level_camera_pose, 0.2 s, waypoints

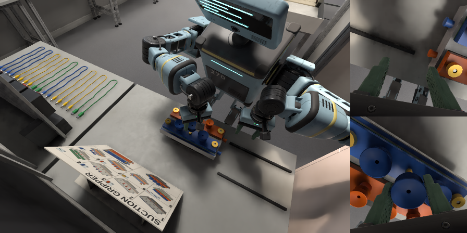R 90 574 356, -1 100 -1, -96 -1 -27, 44. L 308 571 324, 0 100 0, -93 0 36, 56. Base. Camera 729, 3 82 58, 100 -3 0
R523643339499600499404499473044 L577643331500600500407500536056 B500500500

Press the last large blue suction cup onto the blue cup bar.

R523646339500600500404500473035
